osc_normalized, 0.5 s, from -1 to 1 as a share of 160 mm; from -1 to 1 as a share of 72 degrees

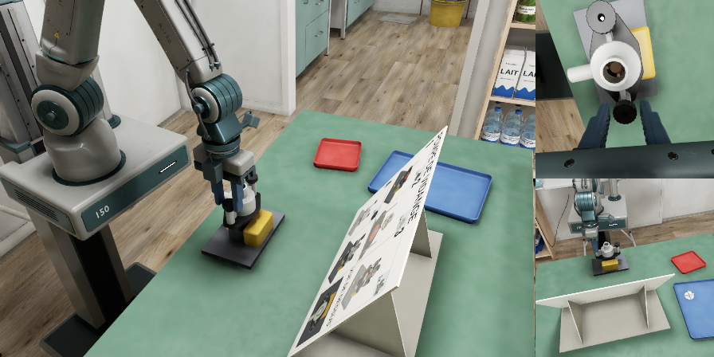R 432 55 137, 0 0 -100, 100 3 0, 35. Camera 891 -442 674, -48 66 -59, 83 56 -4

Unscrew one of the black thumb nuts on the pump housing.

[-0.007, 0.002, -0.006, 0.002, 0.002, -0.770, 0.36]
